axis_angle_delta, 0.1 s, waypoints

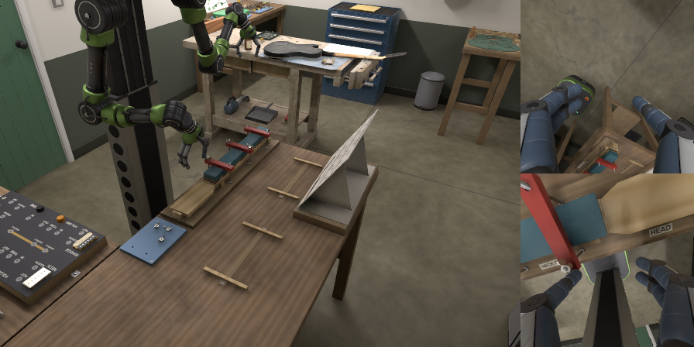R 314 -114 982, 0 0 -100, -20 -98 0, 76, tips 0 -45 145, 12 48 147, -12 48 146. L 78 700 1147, 0 0 -100, 87 50 0, 71, tips 0 45 145, 12 -43 146, -12 -44 146. Base. Camera 1129 -1088 1787, -39 72 -57, 88 48 2

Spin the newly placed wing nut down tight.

right position: 0.0 1.3 0.0; rotation: -0.13 0.12 -0.98 0.3; gripper: 8.3; thumb: 0.0 -0.6 0.0; index: 0.0 -0.1 -0.1; middle: 0.0 0.1 0.0
left position: 0.0 0.0 0.0; rotation: 0.11 0.08 -0.99 0.7; gripper: 7.2; thumb: 0.0 0.1 -0.1; index: 0.0 0.0 0.0; middle: 0.0 0.0 0.0
base: -0.1 0.0 0.0
